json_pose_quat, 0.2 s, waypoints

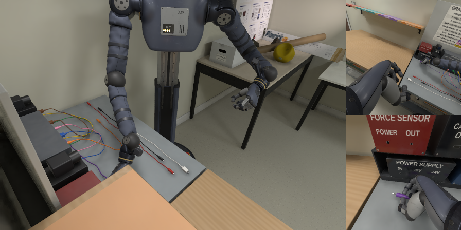R 633 -208 32, 48 30 -83, 53 -85 -1, 1, tips 17 34 106, 18 57 108, 7 44 67, -10 42 60, -21 40 54. L 359 253 294, -12 -75 -65, -99 16 -1, 13, tips 17 -27 107, 17 -67 108, 6 -44 74, -10 -40 66, -21 -39 60. Base. Camera 1105 -101 786, -80 10 -59, 8 99 6
{"right": {"position": [0.633, -0.208, 0.032], "rotation": [0.084, -0.919, -0.261, -0.284], "gripper": 0.001, "thumb": [0.017, 0.034, 0.106], "index": [0.018, 0.057, 0.108], "middle": [0.007, 0.044, 0.067], "ring": [-0.010, 0.042, 0.060], "little": [-0.021, 0.040, 0.054]}, "left": {"position": [0.359, 0.253, 0.294], "rotation": [0.318, 0.588, -0.691, 0.274], "gripper": 0.013, "thumb": [0.017, -0.027, 0.107], "index": [0.017, -0.067, 0.108], "middle": [0.006, -0.044, 0.074], "ring": [-0.010, -0.040, 0.066], "little": [-0.021, -0.039, 0.060]}, "base": [0.000, 0.000, 0.000]}

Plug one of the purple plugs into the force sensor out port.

{"right": {"position": [0.647, -0.194, 0.040], "rotation": [0.091, -0.912, -0.272, -0.295], "thumb": [0.018, 0.036, 0.105], "index": [0.019, 0.055, 0.107], "little": [-0.021, 0.040, 0.053]}, "left": {"rotation": [0.316, 0.592, -0.688, 0.276], "thumb": [0.017, -0.026, 0.107], "index": [0.018, -0.068, 0.108], "ring": [-0.010, -0.040, 0.067]}, "base": [0.000, 0.000, -0.001]}
